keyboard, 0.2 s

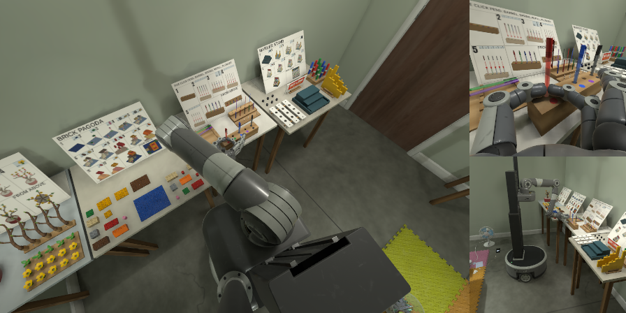R -47 854 618, 4 0 100, 100 0 -4, 0, tips 0 -14 158, 30 100 173, 0 10 160, -30 100 174. Base. Head -25 60. Camera 1708, 0 87 50, 100 0 0

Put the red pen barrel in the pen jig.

> z5 thumb 0 -4 1 middle 0 4 1 ring 0 1 0
